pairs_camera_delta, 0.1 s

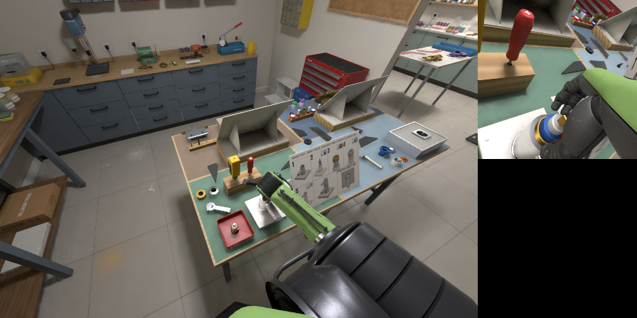R 124 146 786, -3 69 72, 43 -64 64, 50, tips 15 14 124, 24 79 126, 6 79 125, -10 41 64. Base. Head -33 46. Camera 805, 0 -70 -72

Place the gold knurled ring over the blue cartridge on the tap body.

position x=-2 y=-19 z=-19 rotation rx=+0.0 ry=+2.8 rz=+2.9 grip=+4 thumb thumb_x=+0 thumb_y=-3 thumb_z=+0 index index_x=-1 index_y=+4 index_z=+0 middle middle_x=+0 middle_y=+4 middle_z=+0 ring ring_x=+0 ring_y=+0 ring_z=+2 | base forward=+0 left=+0 turn_left=+0.0 | head pan=+0.1 tilt=+0.0
